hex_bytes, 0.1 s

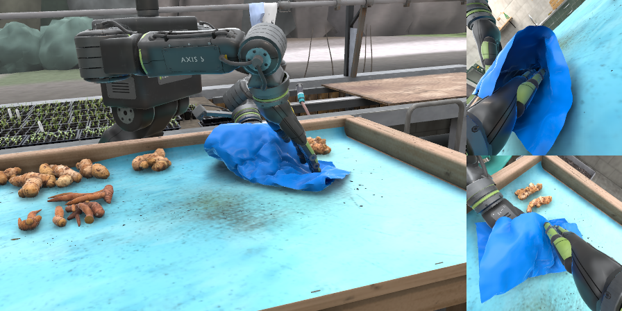R 42 249 712, -43 90 8, 83 36 42, 29, tips 56 104 74, 27 141 99, 5 154 101, -17 143 100, -40 123 85. L 30 321 781, 7 96 -27, -21 27 94, 32, tips 54 -102 78, 26 -143 97, 4 -155 101, -17 -145 98, -39 -123 85. Camera 1181, -1 31 95, 100 5 0

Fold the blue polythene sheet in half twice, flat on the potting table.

8007FE801800800801B3D8008008008008008008008008008008008008008008007F57FF7D2800800801ADE800800800800800800800800800800800800800800800
